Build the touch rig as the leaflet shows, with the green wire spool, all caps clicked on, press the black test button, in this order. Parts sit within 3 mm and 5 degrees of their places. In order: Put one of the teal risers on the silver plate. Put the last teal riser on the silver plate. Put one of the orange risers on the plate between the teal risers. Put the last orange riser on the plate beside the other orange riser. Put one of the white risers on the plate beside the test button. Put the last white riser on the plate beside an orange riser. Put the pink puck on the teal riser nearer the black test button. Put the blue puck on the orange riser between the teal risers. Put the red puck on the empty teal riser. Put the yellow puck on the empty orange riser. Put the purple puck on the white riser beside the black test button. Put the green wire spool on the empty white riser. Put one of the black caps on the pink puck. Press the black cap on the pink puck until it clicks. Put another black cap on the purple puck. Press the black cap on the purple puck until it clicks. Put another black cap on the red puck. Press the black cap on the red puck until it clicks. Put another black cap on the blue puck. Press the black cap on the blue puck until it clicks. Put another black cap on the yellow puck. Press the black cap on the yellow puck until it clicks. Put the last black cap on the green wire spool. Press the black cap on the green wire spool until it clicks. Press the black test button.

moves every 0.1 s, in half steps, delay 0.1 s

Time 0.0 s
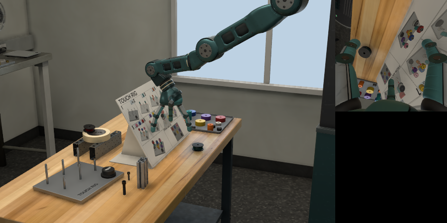C518 R498663707500600500413500549148t500416653i573542653m427542653e535580685

hold
R502508489503500498500t500506500i495497500m505497500
R503518468505502494500t500512500i490494500m510494500
R502532442512506489500t500511500i490494500m510494500
R498540417519510489500t500509500i491495500m509495500
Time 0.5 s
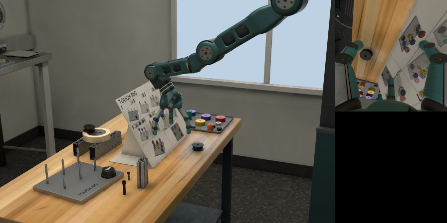C518 R499666703503600503414501550133t500425653i565537653m435537653e536582683

R492538399523516491500t500506500i491495500m509495500
R485528392526522495500t500505500i491495500m509495500
R475514392526526501500t500505500i491495500m509495500
R469498394522528506500t500507500i491495500m509495500
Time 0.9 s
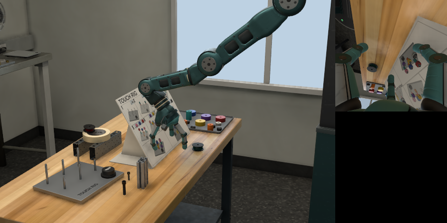C518 R497673682511597520421496561111t500434653i554531653m446531653e535589667

R465482399520530510500t500508500i490494500m510494500
R466472401516530511500t500508500i490494500m510494500
R467462402513530510500t500508500i490494500m510494500
R470456403508528511500t500508500i490494500m510494500
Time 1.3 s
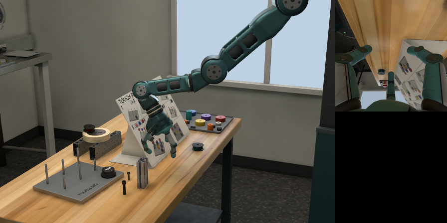C518 R489668660510594532437481575087t500443653i542525653m458525653e536592653

R474450405506526511500t500508500i489494500m511494500
R480446405503526510500t500510500i489494500m511494500
R484442407500524510500t500512500i490494500m510494500
R488440407499522508500t500512500i495497500m505497500
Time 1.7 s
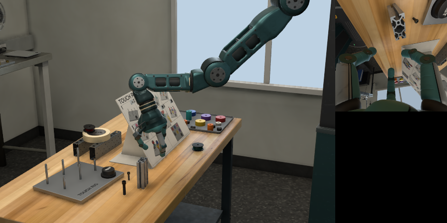C518 R484657639509594534455473585060t500455653i530517653m470517653e536592643

R491440407496522508500t500513499i496498499m504498499
R495440406496520508500t500502499i497498499m503498499
R498442407495518506500t500509497i486492495m514492495
R501442404493518508500t500503500i499500500m501500500
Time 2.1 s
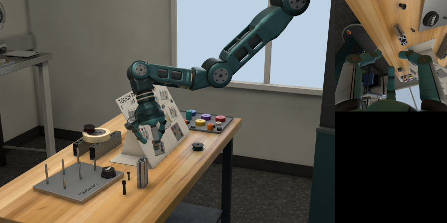C518 R482644618508595531471473592043t500466652i524514652m476514652e536591634

R505444406490518507500t500503501
R509446404490516507500i505503502m495503502
R510450403489516506500t500502501i503502501m497502501
R511452400488516507500t500502500
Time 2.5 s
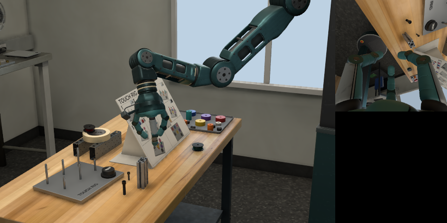C518 R484632597507597524484478596039t500470653i523513652m477513652e536588626

R511454400486514505500
R513458400486514505500
R512458399486516505500
R512460399486516505500
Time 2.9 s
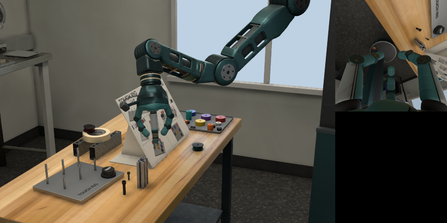C518 R486622574505599514496487599040t500472652i524514652m476514652e537584616

R511460400486516505500
R510464406488516507500
R507468418488514507500
R505474436489510506500
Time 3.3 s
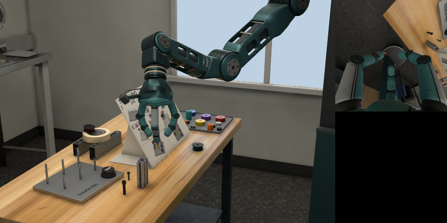C518 R488614553502600504508496600040t500472652i524514652m476514652e538578607

R504484462494508505500
R499492486
R499498498
hold
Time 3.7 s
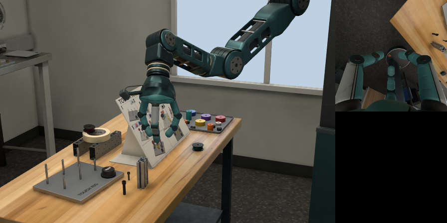C518 R489611546500600500513500599040t500472652i524514652m476514652e539576602

hold
hold
hold
B501500496
B503500489
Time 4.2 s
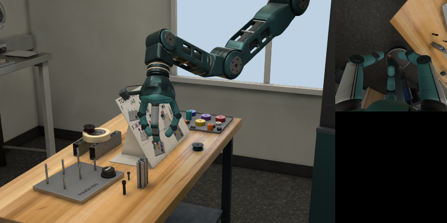C518 R488611546500600500513500599040t500472652i524514652m476514652e539576602

B506500481
B508500474
B510500468
R498500504 B512500461
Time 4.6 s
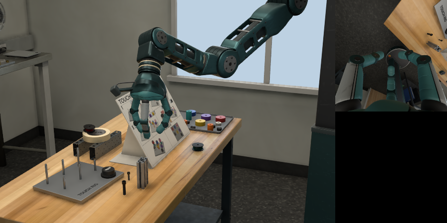C518 R481611555500600500519500598040t500472652i524514652m476514652e536576607

B514499455
R500500503 B516499448
B517499444
B519499439
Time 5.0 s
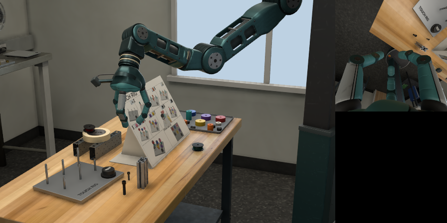C518 R465611579500600500533500594040t500472652i524514652m476514652e527576622

B521499433
B522499429
R499500504 B523498425
B524498422
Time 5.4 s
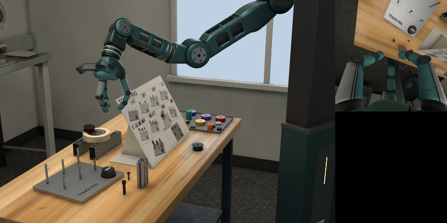C518 R448611616500600500552500586040t500472652i524514652m476514652e518576644

R501498503 B525498420
B525498419
B526498417
B526498417
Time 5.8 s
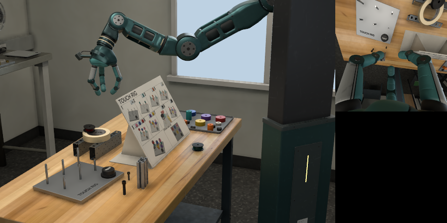C518 R439611664500600500571500570040t500472652i524514652m476514652e514576674

B526498416
B526498416
B526498418
B526498419
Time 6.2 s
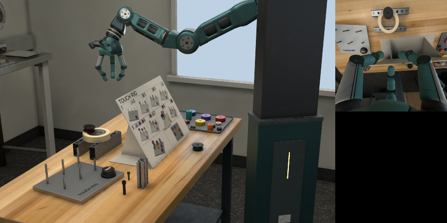C518 R441611714500600500586500550040t500472652i524514652m476514652e516576705

B524498421
B523498424
B522498428
R502498498500500500500 B521498433
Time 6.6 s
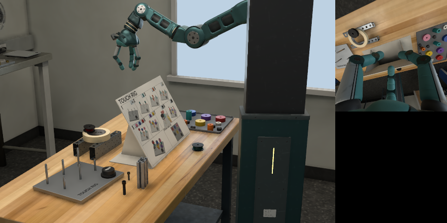C518 R456611759500600500596500528040t500472652i524514652m476514652e526576733

B520498437
R499500498 B519498442
R499500498 B516499449
B514499454
